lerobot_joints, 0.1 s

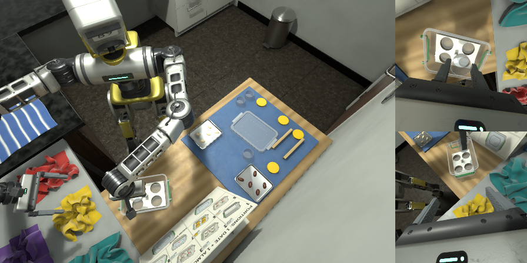R joints 102 54 -102 75 -39 77 -76, 511 -226 199, -1 71 -71, 100 2 0, 110. L joints 98 4 -97 55 -79 90 51, 544 16 143, -1 0 -100, 1 -100 0, 46. Torso joints 396. Base. Camera 725 230 960, -45 6 -89, 15 99 -1
{"right_j1.pos": 101.9, "right_j2.pos": 54.4, "right_j3.pos": -101.6, "right_j4.pos": 75.1, "right_j5.pos": -39.5, "right_j6.pos": 76.8, "right_j7.pos": -76.5, "right_grip.pos": 100, "left_j1.pos": 98.3, "left_j2.pos": 4.2, "left_j3.pos": -97.0, "left_j4.pos": 54.8, "left_j5.pos": -79.3, "left_j6.pos": 89.9, "left_j7.pos": 50.9, "left_grip.pos": 42, "t1.pos": 395.9, "forward.pos": 0.0, "left.pos": 0.0, "turn_left.pos": 0.0}

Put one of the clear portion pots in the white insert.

{"right_j1.pos": 101.9, "right_j2.pos": 54.4, "right_j3.pos": -101.6, "right_j4.pos": 75.1, "right_j5.pos": -39.4, "right_j6.pos": 76.8, "right_j7.pos": -76.5, "right_grip.pos": 100, "left_j1.pos": 96.8, "left_j2.pos": -0.9, "left_j3.pos": -97.4, "left_j4.pos": 47.5, "left_j5.pos": -79.9, "left_j6.pos": 89.3, "left_j7.pos": 48.6, "left_grip.pos": 39, "t1.pos": 395.9, "forward.pos": -0.1, "left.pos": 0.0, "turn_left.pos": 0.0}
